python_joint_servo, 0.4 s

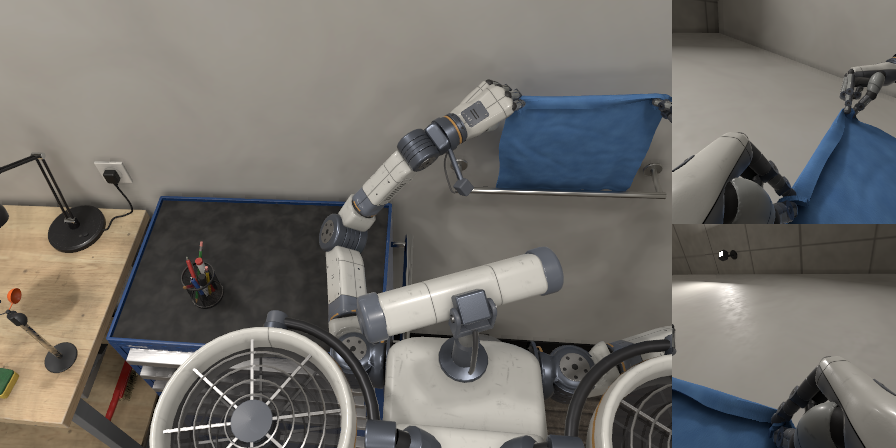R joints 95 73 -62 64 4 54 94, 494 -347 500, 73 68 -9, -6 20 98, 0, tips 8 38 124, 17 50 125, 6 45 62, -10 43 56, -22 42 51. L joints 88 13 -36 92 59 -48 -6, 500 -98 490, 70 -59 -41, 1 58 -81, 0, tips 12 -39 124, 17 -51 126, 6 -45 63, -10 -43 56, -22 -42 51. Torso joints 633. Camera -349 87 1239, 59 14 -80, 11 -99 -9
right.servo_j([1.665, 1.282, -1.079, 1.113, 0.062, 0.941, 1.648])
right.gripper.move(0.000)
right.move_thumb(0.008, 0.038, 0.124)
right.move_index(0.017, 0.050, 0.125)
right.move_middle(0.006, 0.045, 0.062)
right.move_ring(-0.010, 0.043, 0.056)
right.move_little(-0.022, 0.042, 0.051)
left.servo_j([1.544, 0.223, -0.633, 1.610, 1.032, -0.834, -0.109])
left.gripper.move(0.000)
left.move_thumb(0.012, -0.039, 0.124)
left.move_index(0.017, -0.051, 0.126)
left.move_middle(0.006, -0.045, 0.063)
left.move_ring(-0.010, -0.043, 0.056)
left.move_little(-0.022, -0.042, 0.051)
torso.move(0.633)

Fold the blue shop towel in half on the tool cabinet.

right.servo_j([1.737, 1.209, -1.090, 1.371, 0.044, 0.558, 1.797])
right.move_thumb(0.019, 0.067, 0.112)
right.move_index(0.022, 0.023, 0.111)
right.move_ring(-0.010, 0.043, 0.055)
right.move_little(-0.021, 0.041, 0.051)
left.servo_j([1.598, 0.334, -0.511, 1.657, 0.933, -1.004, 0.034])
left.move_thumb(0.018, -0.066, 0.112)
left.move_index(0.021, -0.025, 0.112)
left.move_ring(-0.010, -0.043, 0.055)
left.move_little(-0.021, -0.041, 0.051)
torso.move(0.632)
